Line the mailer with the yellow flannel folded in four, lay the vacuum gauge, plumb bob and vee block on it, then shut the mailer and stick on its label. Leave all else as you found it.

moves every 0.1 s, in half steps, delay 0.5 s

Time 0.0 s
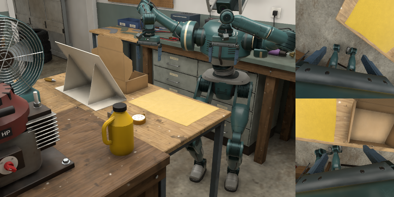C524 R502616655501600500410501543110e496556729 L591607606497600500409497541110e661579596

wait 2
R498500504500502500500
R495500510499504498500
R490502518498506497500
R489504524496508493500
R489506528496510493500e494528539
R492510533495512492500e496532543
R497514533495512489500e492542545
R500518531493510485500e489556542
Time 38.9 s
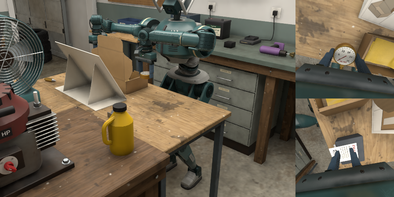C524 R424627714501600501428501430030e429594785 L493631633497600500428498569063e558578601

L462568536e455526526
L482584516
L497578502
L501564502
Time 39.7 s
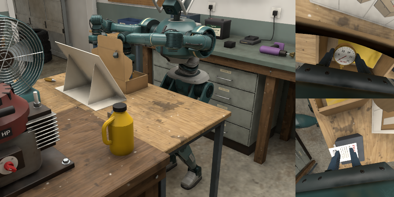C524 R424627714501600501428501430030e429594785 L469643656497600501429497570063e532582614

L500502500500502500511
hold
hold
hold
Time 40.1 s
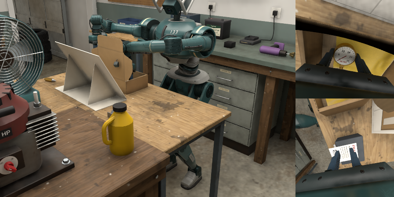C524 R424627714501600501428501430030e429594785 L469654656496600501429497571063e531588614

hold
hold
L501468502
L501432502
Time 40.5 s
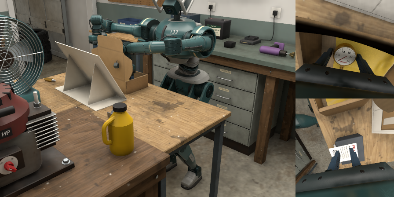C524 R424627714501600501428501430030e429594785 L469654656496600501430497571074e531588614

L503402500
L510396497500500500460
L533406481500500500460
L557428460500500497460
L576458441500500497466e581478455
L586482434e598488450
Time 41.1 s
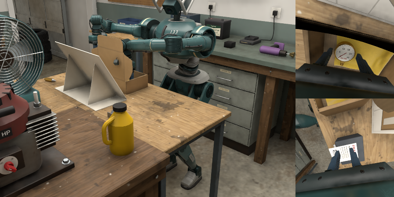C524 R424627714501600501428501430030e429594785 L469648656496600501430497571074e531585614

L590494431500500500500
L593496431
L593498431
L592500432
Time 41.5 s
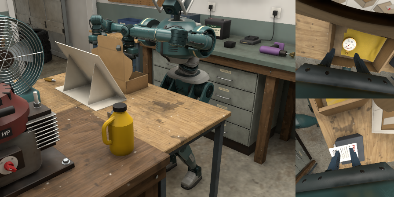C524 R424627715501600501428501430030e429594785 L476629652496600501430497571055e539576611

L576500441
L558500457
L531502477
L511502492
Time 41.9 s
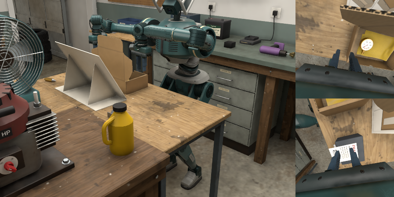C524 R424627714501600501428501430030e429594786 L494626638496600501430496571030e560576601

hold
hold
B501498500
B504492500
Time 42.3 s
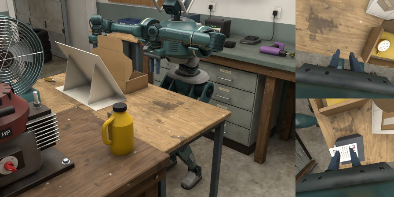C524 R424627714501600501428501430030e429594786 L510625627496600501430496571030e579579597

B508484500
B511476500
B514471501
B515469501
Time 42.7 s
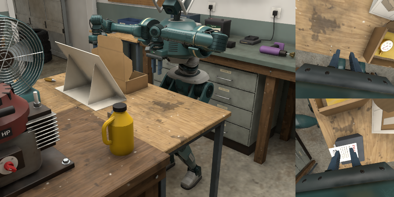C524 R424627714501600501428501430030e429594785 L511626626497600501430497571030e581580597

B515469501
B513472500
B511477500
B507485500
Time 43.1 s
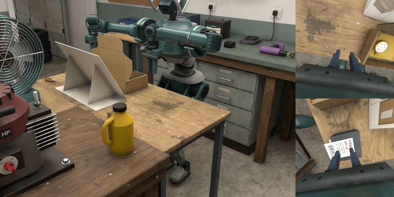C524 R416627717501600501428501430030e423594788 L504626628497600501430497571030e575580599

B503493500
hold
hold
hold
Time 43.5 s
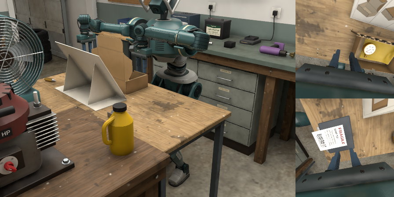C524 R403627722501600501428501430030e409594792 L491626633497600501430497571030e562580604

hold
hold
R524510482500496500520
R546522461500492500500
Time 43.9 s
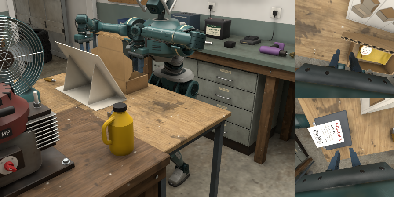C524 R400627723501600501428501430030e405594794 L488626634497600501430497571030e557580606

R535530437500488500500
R500530423500484500500
R452518428500484500500
R416506443500488500500
R395498455500490500500e492492452
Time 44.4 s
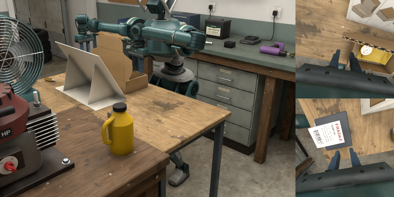C524 R402627722501600501429501430030e405594793 L488626634497600501430497571030e558580606

R390498459500488500500
R390494459498488501500
R392494458498490501500
R389494457500490503500
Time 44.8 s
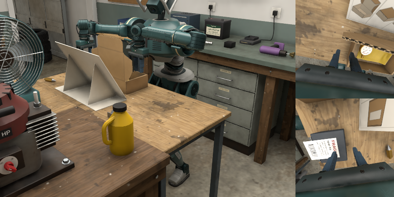C524 R402633707501600501437501423050e400595780 L488626634497600501430497571030e558580606

R389498457500490503500
R402514461500490503500
R415530466500490503500
R437546475500490503500
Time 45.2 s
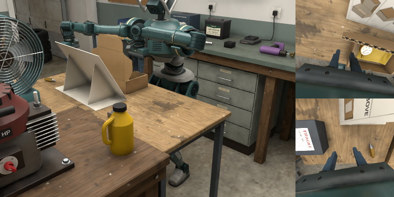C524 R381632698501600502443502418050e399594768 L488626634497600501430497571030e558580606

R461554484500492503500
R480544493500494503500
R490522497
hold
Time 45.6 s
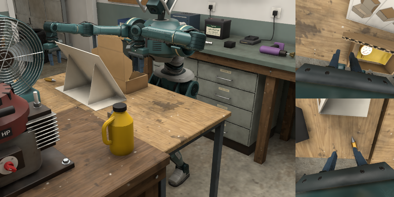C524 R359633689501600502449502414050e400593749 L488626634497600501430497571030e558580606

hold
R498502501
R497522500
R496544498
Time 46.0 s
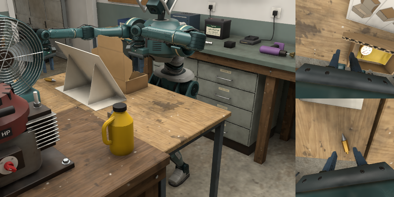C524 R350642685500600502454502411050e403595737 L488626634497600501430497571030e558580606

R496552498
R497548500500498500500
R499538498e502514499
R499530498500500500460e502506496
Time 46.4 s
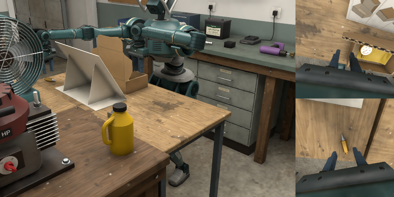C524 R350644685500600501455501411050e403596737 L488626634497600501430497571030e558580606

R499516498500500500460
R500508500500500500460
R500500500498502501464
hold
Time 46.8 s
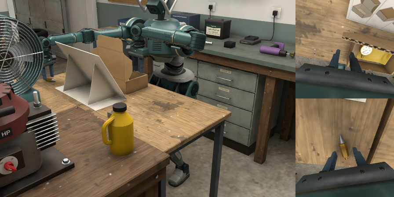C524 R349654685500600502455501411050e403600736 L488626634497600501430497571030e558580606

R498500501500500500500
hold
R500500500
R500494500 L503502498500500500538
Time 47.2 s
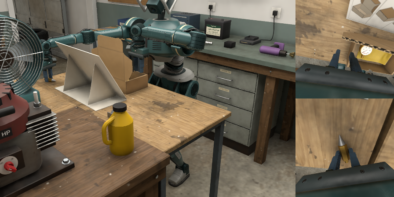C524 R349657684500600502455501411025e403601736 L488626634497600501430497571030e558580606

R500468500 L521508485498500501500
R500438500 L546514468497498502500
R503414500 L566520451495498504500
R506408501500502500500 L570526436495498504500
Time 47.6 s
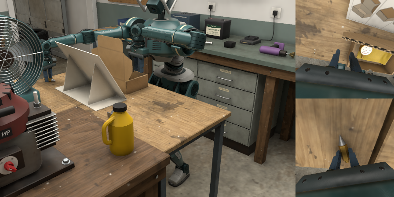C524 R349657684500600501455501411024e403601736 L488626634497600501430497571030e558580606

R520414507500510500500 L549530422495496506500
R538428514500520500500 L519530411495496506500
R552458524499532498500e481490576 L482524409494496505500
R563486528500538497500 L453518413492498503500e468502491
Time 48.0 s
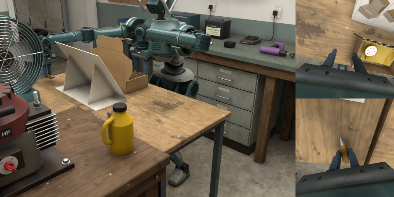C524 R349649684500600501455501411024e403598736 L494628630495600499429497571054e564582605

R567502530500540497500 L435516419494498505500e449494488
R570502531500540497500 L427514422494498505500
R571502532500542497500 L425514421494496505500
R570502531502542499500 L425514421494496505500
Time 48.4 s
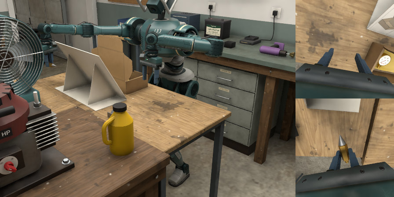C524 R354632686499600501446500416024e402592742 L502634613491600496428497569068e579588607

R570502528500542500500 L425514421495498506500
R572500527499540498500 L424512424495498506500
R570500528500540497500 L424512424494498505500
R569500529500540497500 L427512427494498505500
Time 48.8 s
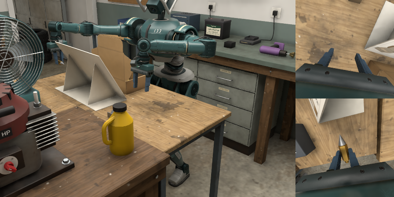C524 R368632693500600501425501434024e399593757 L489637596489599492427497568068e571588605

R571502529500542497500e506496538 L439510438494498505500
R571502529500542497500 L454506454
R571500529499542498500 L472502476
R571500529500540500500
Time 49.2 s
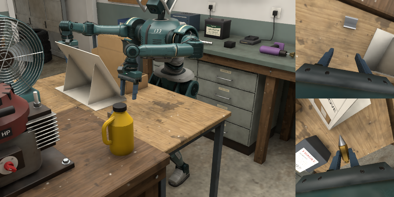C524 R383632698500600501409500459024e399595768 L475640579486598489425497566068e555590604

R570502528502540499500
R568502522500540497500
R567500510500542497500 L500500500498498501500
R562498497499542498500
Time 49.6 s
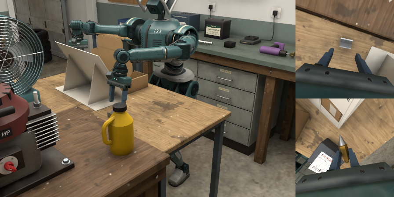C524 R397632704501600501401501487024e400595776 L464642567484598486425498566068e540591606

R559496482500540500500
R553496468500540500500
R551496455502540499500
R551494445499540498500e494482428
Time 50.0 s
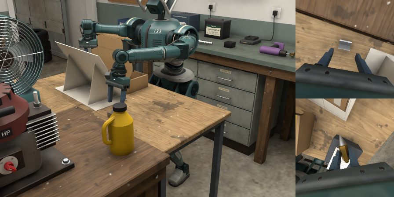C524 R412632710501600500401501516024e401595781 L463642567484598485425498566068e539592606

R559494432499538498500
R567494423499536498500
R574496418500528500500
R578498417498518501500
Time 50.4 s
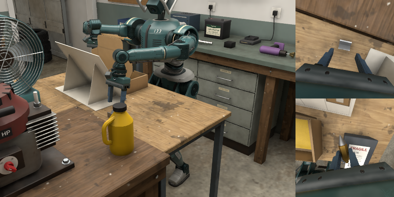C524 R425632703501600500412501548024e399594772 L463642567484597484424498565068e539591606

R580498416498510501500
R578502417499506498500
R570522426
R557546443e532510432
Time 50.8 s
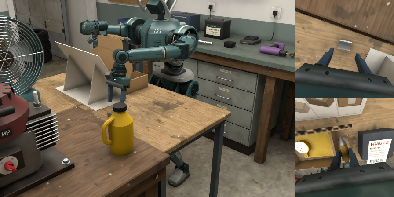C524 R436631690502600500425501567024e399591757 L463642567484597484424498565068e539591606

R532570466e517526463
R512582486 L498500501
R500578497
R498562501
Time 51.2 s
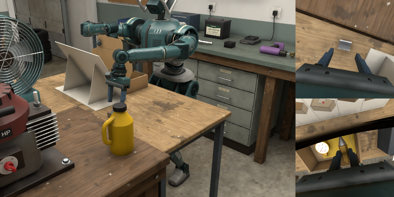C524 R455633671501600500430501572024e407589728 L463642567484597484424498565068e539591606

R500542503
R500528503
R498514501
R500506500500502500515
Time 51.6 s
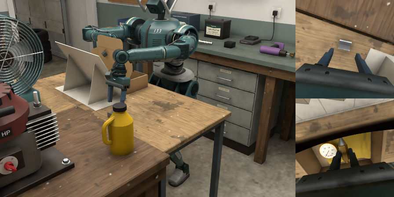C524 R459646667502600500430501572024e409594723 L463642567484597484424498565068e539591606

R500500500500502500511
hold
hold
hold
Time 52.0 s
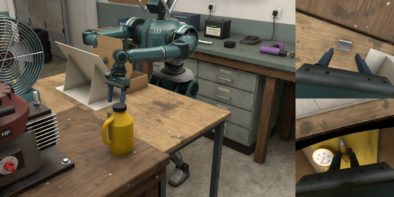C524 R459655667502600500430501572024e409600724 L463642567484597484424498565068e539591606

hold
L496522491
L491542484
R500500500 L490552483
L489546486
L493538488
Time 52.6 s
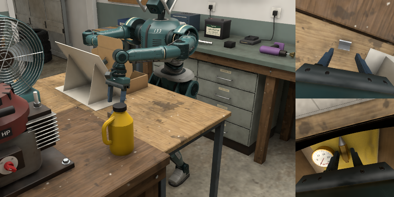C524 R459655667502600500431501572035e409600724 L463642567484597484424498565068e539591606

L495530494501500502460
L498516497501500502460
L499504498500502500460
L499498498497502500460
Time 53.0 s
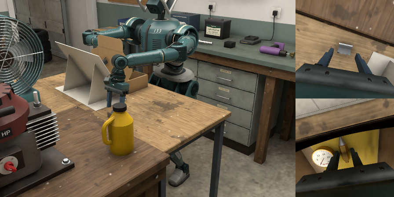C524 R459655667502600500431501572035e409600724 L461649565484598485424498565068e536595607

L500498500498500501460
L500500500500500500490
L500500500500500500490
L500500500500500500490
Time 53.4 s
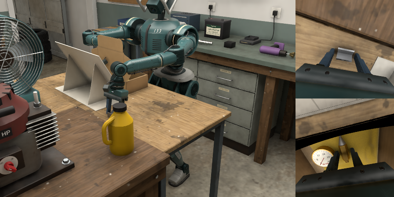C524 R459655667502600500431501572035e409600724 L460656563483597485424497565058e534598607

hold
hold
hold
hold
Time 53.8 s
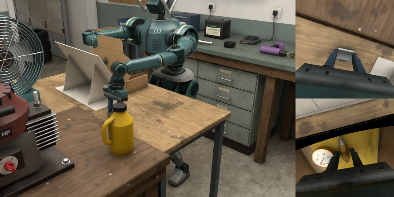C524 R459655667502600500431501572035e409600724 L460656563483597485425497566044e534598607

hold
R501468502 L501468502500498500500
R501434502 L506438505500496500500
R502404503 L523418518500490500500
R500396507498498501495 L547428533500484500500e562460487
R490404520493486500500 L570450548500474500500e592464487
R478422534488476501500 L588472562500468500500
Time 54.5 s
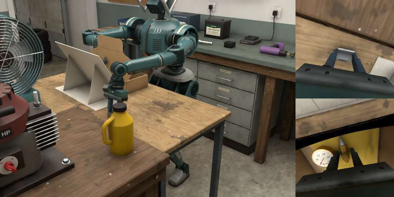C524 R459655667502600500431501572035e409600724 L460656563483597485425497566044e534598607

R469452543486468501500e471484566 L592486571502464499500
R468474544483466500500e468496578 L592488574503464500500
R466490545482464499500 L591490577503464500500
R466490545483464500500 L588490582502464499500
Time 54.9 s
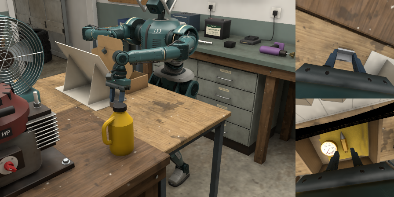C524 R459638668501600499431502572034e409591724 L465642567484597483420498560044e541591606

R467490547481464501500 L584486587502464499500
R467490547481464501500 L580484588502464499500
R468490548483464500500 L574484590500464500500
R468488548483464500500 L563484593500462500500
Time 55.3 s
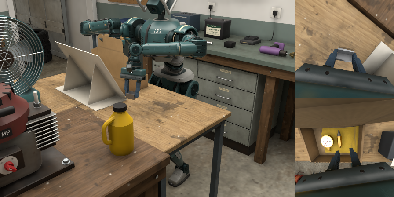C524 R454626676502599489417508555030e404587737 L483638580488597480408497539044e562587604

R467488547483464500500 L538484596502460499500
R466490545483464500500 L504484596502460499500e465472493
R462492543483464500500 L467488594502460499500
R461492541482464499500 L438490591502462499500
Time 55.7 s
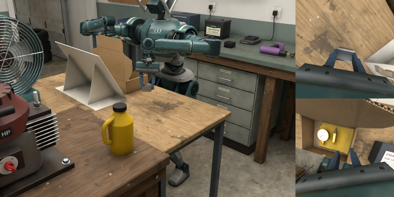C524 R446624685507597476406514530030e399591756 L501635597494597478401497515044e578588607

R458490538480464500500 L420492584502466499500
R456490538481464501500 L415494580500468500500
R454492536481464501500 L413496581501472502500e369470514
R455494533483464500500 L414498583501474502500e373472527
